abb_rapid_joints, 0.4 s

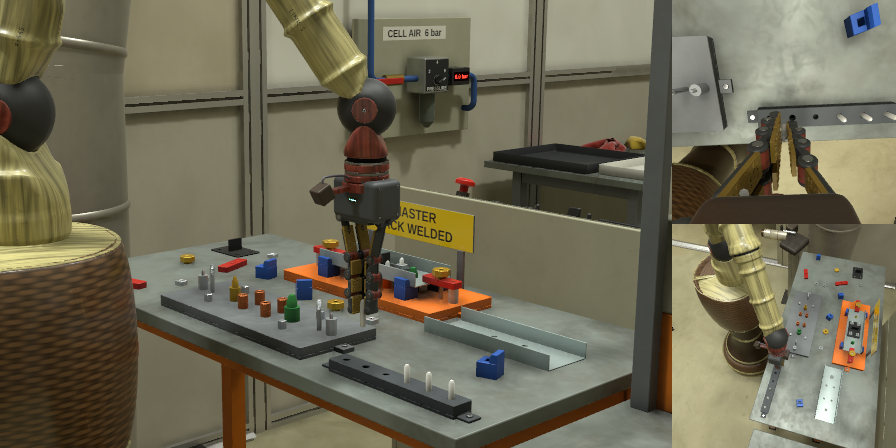R joints 34 14 35 97 0 34 -47, 465 -293 108, 0 0 -100, 23 -97 0, 7. Torso joints 288. Base. Camera -264 -1592 530, 45 87 -20, 89 -46 0
MoveAbsJ [34.0,14.1,34.8,96.9,-0.1,33.8,-47.0], vmax, fine, tool0;
g_MoveTo 6.7;
Set_torso [287.6];
Set_base [0.0,0.0,0.0];

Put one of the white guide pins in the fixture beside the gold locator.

MoveAbsJ [23.2,6.2,37.3,106.2,0.4,30.2,-36.6], vmax, fine, tool0;
g_MoveTo 4.4;
